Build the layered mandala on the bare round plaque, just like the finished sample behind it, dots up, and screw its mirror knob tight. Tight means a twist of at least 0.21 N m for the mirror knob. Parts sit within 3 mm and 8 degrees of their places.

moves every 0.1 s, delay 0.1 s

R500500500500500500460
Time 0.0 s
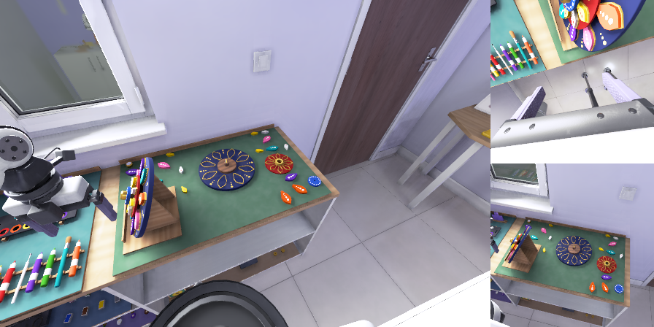C545 R406605306500600500595500530110e408565218

R506502503500500500460
R516506508500500500460
R531512515500500500460
R544517521500499500461
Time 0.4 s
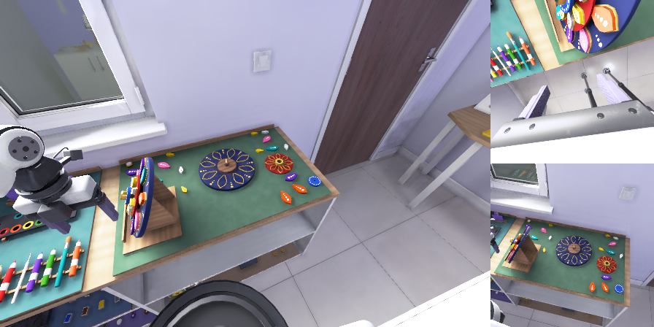C545 R410606308500600500595500530084e407565219

R553520525
R557522527500498500500
R559522528
R560523529500498499500
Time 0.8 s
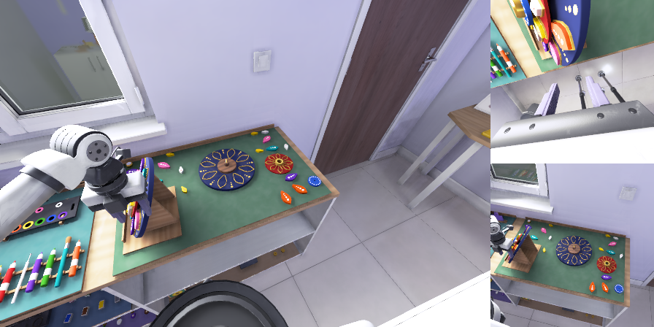C545 R431614317499600499595501532052e404565230

R560523529
R560523529501498499500
R560522528501498500500
R559522528500498500500
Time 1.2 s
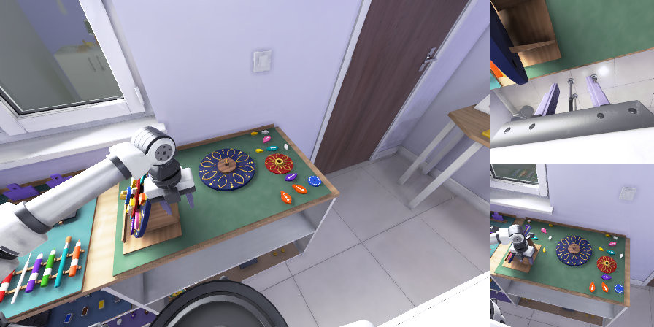C545 R455623328500600500594500535052e402566252

R559522529500498500500
R560522529500498499500
R560522529501498499500
R560522528501498499500
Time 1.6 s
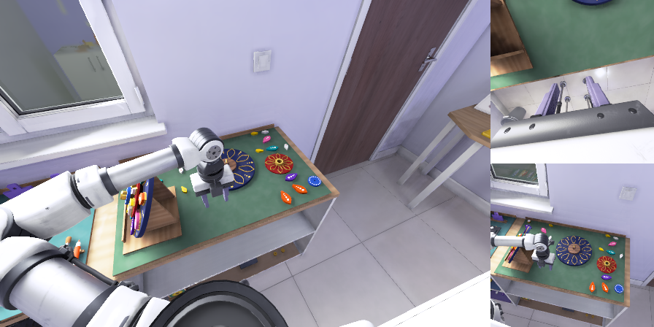C545 R478632339500600499593501537052e408567279

R559522528501498500500
R560522529501498500500e539516559
R560522529501498500500
R559522529
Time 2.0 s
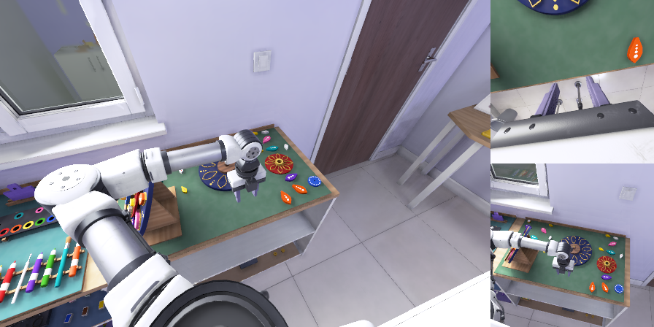C545 R502641350500600500592500540052e421572305

R559522529500498499500
R559522529
R558522528
R555521527501499500500
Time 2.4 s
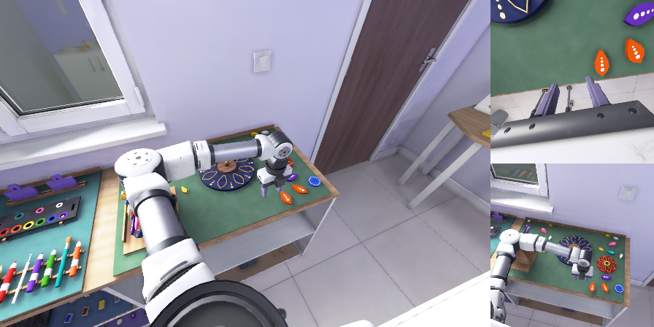C545 R526651361500600499591500542052e442579323

R543521521
R528520514
R513516508
R504509504
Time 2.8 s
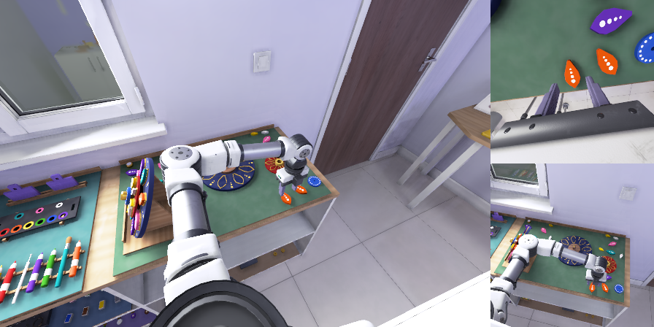C545 R542659368500600499590501543052e460584332

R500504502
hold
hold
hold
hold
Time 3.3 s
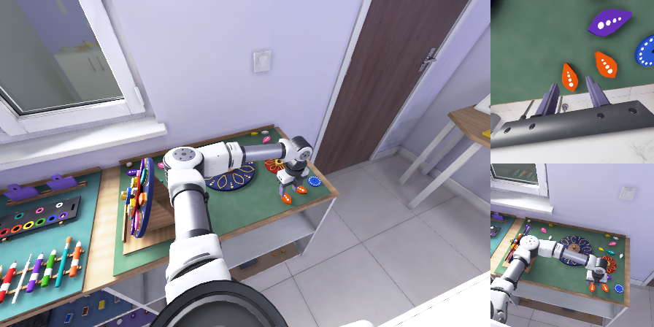C545 R542661369500600500590500543052e461585333

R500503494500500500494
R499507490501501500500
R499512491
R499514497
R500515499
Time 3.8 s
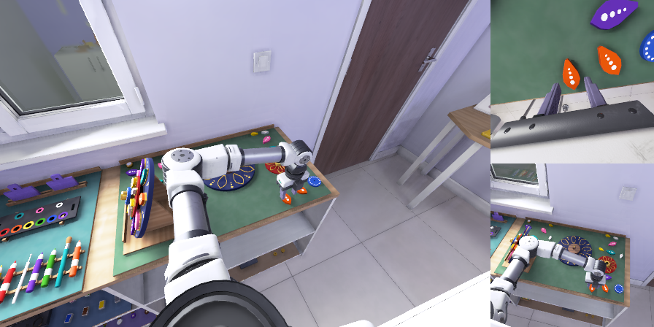C545 R542663366500600501591500542046e460586332

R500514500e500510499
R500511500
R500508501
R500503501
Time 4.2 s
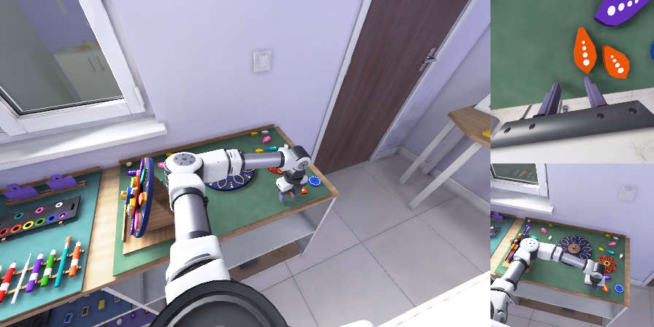C545 R542668366500600501591500542046e460589332

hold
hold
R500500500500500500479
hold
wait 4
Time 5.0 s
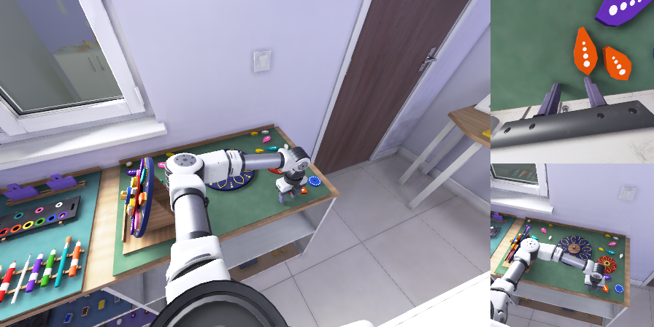C545 R542669366500600501591500542046e460590332

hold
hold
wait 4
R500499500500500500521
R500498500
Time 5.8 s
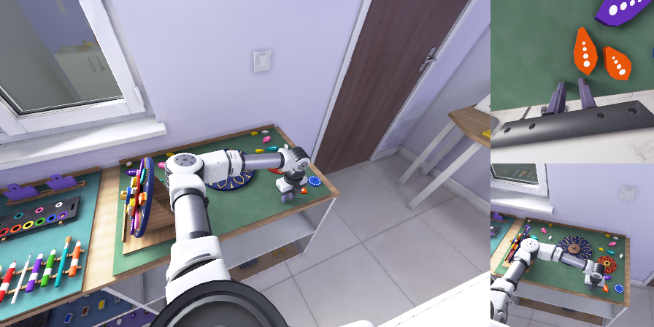C545 R542669366500600501591500542025e460590332

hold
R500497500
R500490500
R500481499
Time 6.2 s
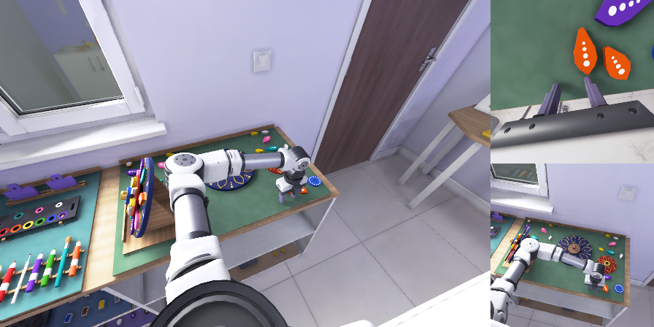C545 R542668366500600501591500542046e460589332

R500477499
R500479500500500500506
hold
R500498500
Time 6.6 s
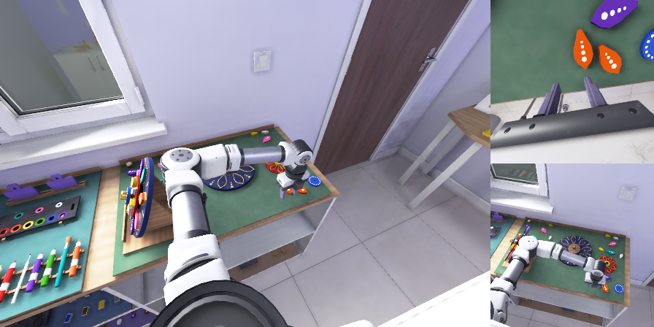C545 R542660366500600501591500542046e459585332

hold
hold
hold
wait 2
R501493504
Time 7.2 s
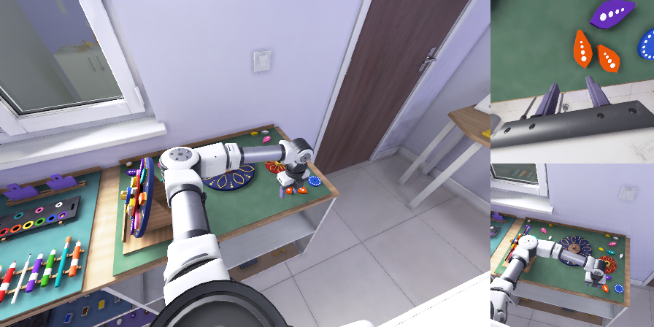C545 R542660366500600501591500542052e459585332

R502487511
R504488526499502500500
R505496536499504500500
R505506533500504500500
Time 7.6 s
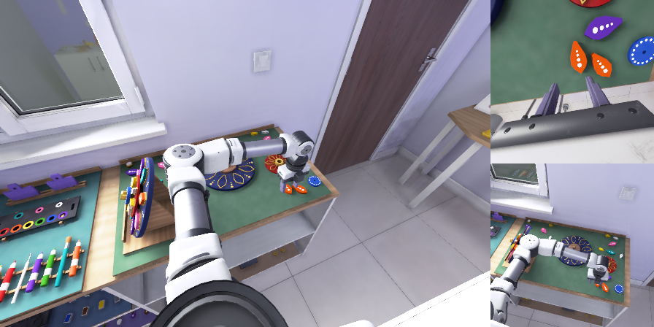C545 R543656373500600500592500540052e461583333

R503511521
R501511510
R500507504
hold
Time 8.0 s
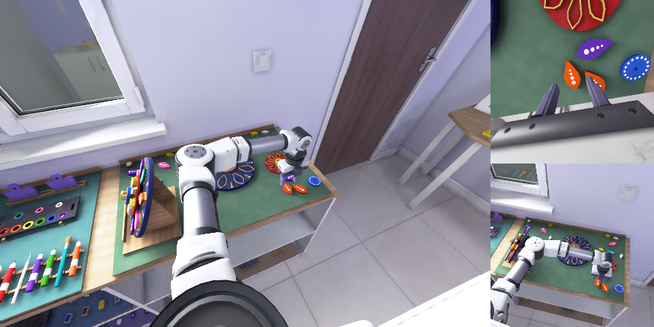C545 R544660380500600500593500538052e467585335

hold
hold
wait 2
R500504499499501500460
R501508499499501500460
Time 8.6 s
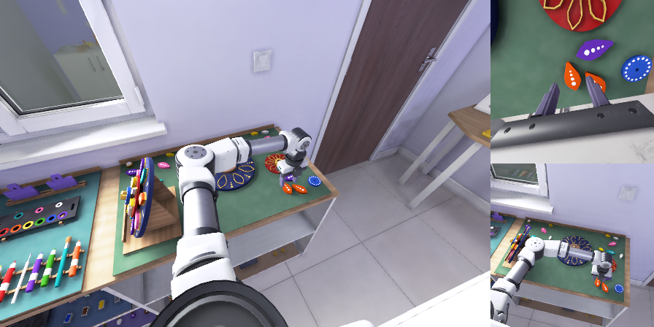C545 R544660381500600500593500538052e467585335

R501511499500500500460
R500512500
R499511500500500500461
R500510500
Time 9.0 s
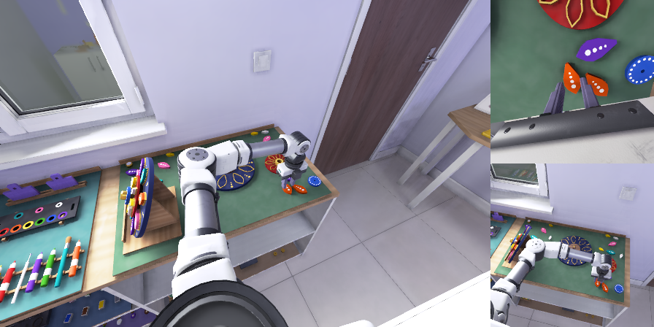C545 R544665380500600500593500537024e468587335

R500508500
R500508500
hold
R499503500
